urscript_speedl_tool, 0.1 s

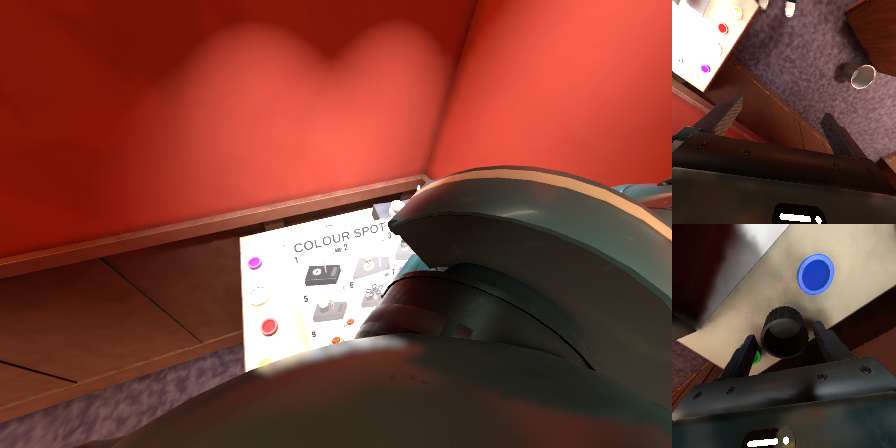R 394 544 402, 2 100 -1, 15 0 99, 78. L -417 95 52, 0 100 0, -64 0 -77, 110. Base. Head -50 44. Camera 585, 0 70 72, 100 0 0

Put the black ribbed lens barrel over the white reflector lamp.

speedl(in_tool([-0.006, -0.004, -0.004, 0.00, 0.00, 0.00]), a=5) # right
rq_move(168) # right
speedl(in_tool([0.000, 0.000, 0.000, 0.00, 0.00, 0.00]), a=5) # left
rq_move(0) # left
set_base([0.000, 0.000, 0.00])
set_head([0.00, 0.00])
